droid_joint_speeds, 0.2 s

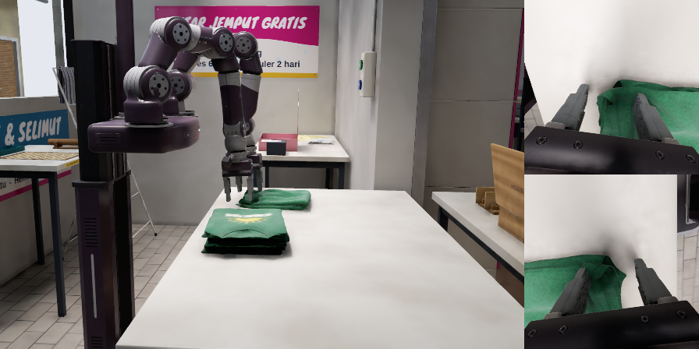R joints -47 29 53 90 -33 7 -6, 289 37 34, 7 -1 -100, -100 6 -7, 64. L joints 1 25 57 105 -4 -11 -97, 309 191 32, 7 -1 -100, 98 -17 8, 64. Torso joints 770. Base. Camera 453 -1531 400, -6 98 -18, 100 6 1

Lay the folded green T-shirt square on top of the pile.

[0.01, 0.06, 0.13, -0.18, -0.08, -0.01, 0.07, 0.32, 0.01, 0.12, 0.04, -0.10, 0.01, -0.05, -0.02, 0.32, 0.000, 0.000, 0.000, 0.00]
